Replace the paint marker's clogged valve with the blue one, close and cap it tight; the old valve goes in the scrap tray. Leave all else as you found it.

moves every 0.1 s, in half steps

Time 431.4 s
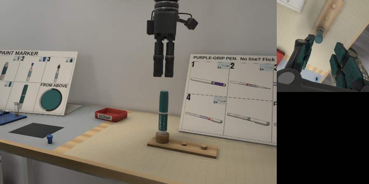C510 R517512404500600500481500402046e453397320

R504522512500530500500
R502520513500526500500e511510516
R501516510500520500500e519508504
R504512505502512501503
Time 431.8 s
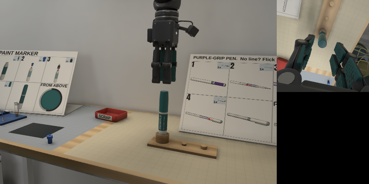C510 R518516406500600499462500407046e456399322

R502506501e511502497
R497500501500502500496
R500500500
R500500500
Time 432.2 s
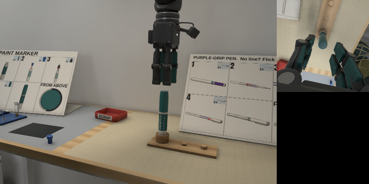C510 R518517407500600500460500409045e457400322

hold
hold
R500510500
R500522500
R500534500
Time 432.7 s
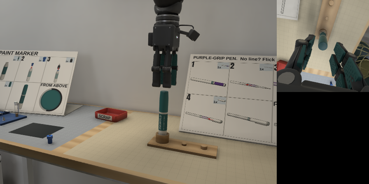C510 R518520407500600500460500408045e457400323

R499542497
R499546497
R498546499
R500538500
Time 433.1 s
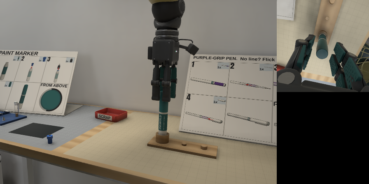C510 R518529406500600500460500408045e460403327

R500526500
R500512500
hold
hold
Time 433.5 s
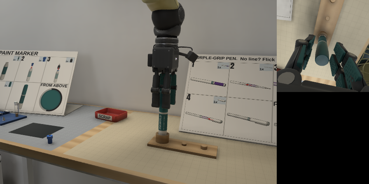C510 R518533406500600500460500408045e461404328

R499502502500500500489
R499502502500500500460
R499502502500500500461
R500500500
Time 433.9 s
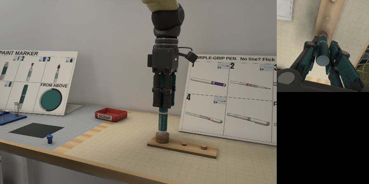C510 R518533406500600500460500408023e461404329

hold
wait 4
R500498500
R500496500
R500492500
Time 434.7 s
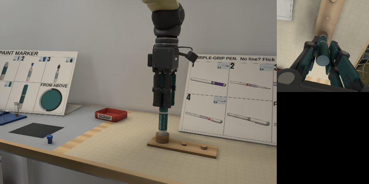C510 R518533406500600500460500408023e461404328

R499490502e501496494
R499488502
R500490500
R500490500
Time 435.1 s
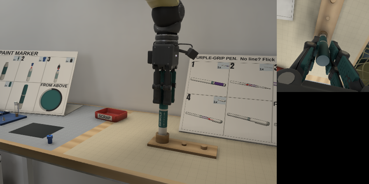C510 R518531407500600500460500408023e461403327

R500490500
R498492499
R498494499
hold
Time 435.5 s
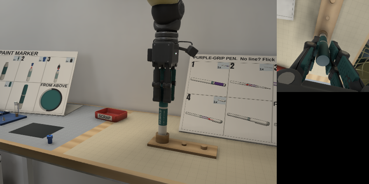C510 R518529406500600500460500408023e460403327

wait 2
R502502501
R502504501
R502506501
R500508500
